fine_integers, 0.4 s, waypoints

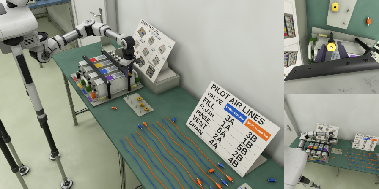R 689 -286 154, 0 0 -100, -90 -44 0, 37. Base. Camera 53 -1466 1082, 41 65 -64, 85 -53 1
68861,-28637,15350,-26600,16689,73,3652,0,0,0

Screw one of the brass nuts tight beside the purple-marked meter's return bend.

68826,-28621,15329,-26624,16647,66,0,8,-13,0
